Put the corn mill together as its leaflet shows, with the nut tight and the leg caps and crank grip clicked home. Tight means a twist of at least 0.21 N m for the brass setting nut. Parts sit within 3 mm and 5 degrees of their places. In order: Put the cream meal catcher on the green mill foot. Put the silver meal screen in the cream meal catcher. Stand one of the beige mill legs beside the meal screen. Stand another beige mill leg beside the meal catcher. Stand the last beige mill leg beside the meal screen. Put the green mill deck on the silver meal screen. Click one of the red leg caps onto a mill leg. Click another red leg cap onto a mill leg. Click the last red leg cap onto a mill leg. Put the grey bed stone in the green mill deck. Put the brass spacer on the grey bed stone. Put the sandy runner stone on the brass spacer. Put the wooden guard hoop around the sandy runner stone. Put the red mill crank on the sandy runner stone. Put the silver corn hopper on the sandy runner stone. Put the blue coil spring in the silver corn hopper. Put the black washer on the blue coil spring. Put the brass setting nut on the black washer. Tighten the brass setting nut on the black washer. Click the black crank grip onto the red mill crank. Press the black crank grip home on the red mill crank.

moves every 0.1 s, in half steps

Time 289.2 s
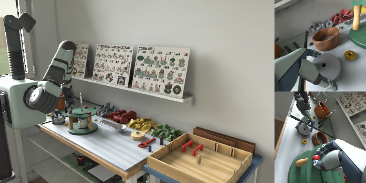C515 R388630616500600500489500599011t512527604i520550605m505551605r492537547e411525553 L356661654539589476447500415081t513511603i521412604m506411605r492466555e261590626

hold
Li499499500
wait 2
R501498496t502512496i499494498m500493497
R499500496t501505499i499498499m500497499
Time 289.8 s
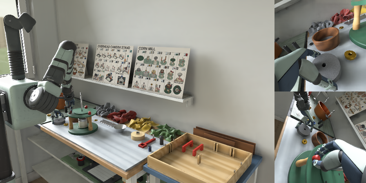C515 R388630616500600500489500599011t512527604i520550605m505551605r492537547e411525553 L356661654539589476447500415081t513511603i520410604m506411605r492466555e261590626

R499500496t500499500i500501500m500501500
hold
Rt500499500i500501500m500501500
R501498496t500499500m500501500
R499488496t500497500i500502500m500503500
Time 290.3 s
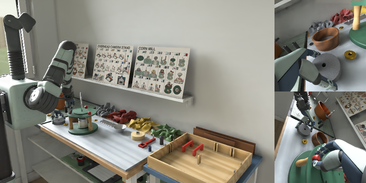C515 R388630616500600500489500599015t512525604i520552605m505553605r492537547e411525554 L356661654539589476447500415081t513511603i520410604m506411605r492466555e261590626

R499474494t500494500i500508500m500508500r500499502 Li500501500
R498456490t501493500i500511500m500510500r500499504
R503448483i500508500m501507500r500499504
R521454466500502502500i500503500m501503500r500499505
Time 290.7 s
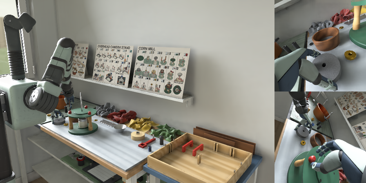C515 R388623615500600500489500599031t512518604i520562605m505562605r492535550e411521548 L356661654539589476447500415081t513511603i520411604m506411605r492466555e261590626

R545466450499504504500r500499504
R561482439499506506500m500499500r500499504
R566492434499506506500r500499502
R564498433501506506500
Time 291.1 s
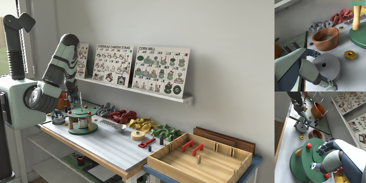C515 R399618604496600499492500600032t513517604i520561605m505562605r492534555e421517536 L356661654538589476447500415081t513511603i520411604m506411605r492466555e261590626

R564496435501506506500
R567498436499506504500
R572498442499506504500t500498500i500502500m500502500
R577502453499508508500m500503500
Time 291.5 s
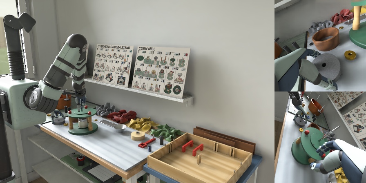C515 R413618591493600500497500600032t513517604i520562605m505562605r492534555e432517521 L356661654539589476447500415081t513511603i520411604m506411605r492466555e261590626

R583504464502510510500m500502500
R586510478502512510500t500496500i500504500m500504500
R589514487502514510500t500498500i500502500m500501500
R590516491502516510500t500495500i500505500m500504500
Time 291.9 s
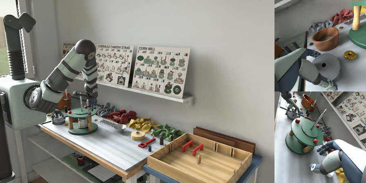C515 R431620586485599502505499600039t512514604i520565605m505566605r492534555e443524510 L356660654539589476447500415081t513511603i520411604m506411605r492466555e261590626

R590518491502516510500t500498500i500501500m500501500
R592518491504516512500t500495500i500504500m500504500
R590518493504514512500t500499500i500501500m500501500
R590516495504514510500t500496500i500504500m500504500
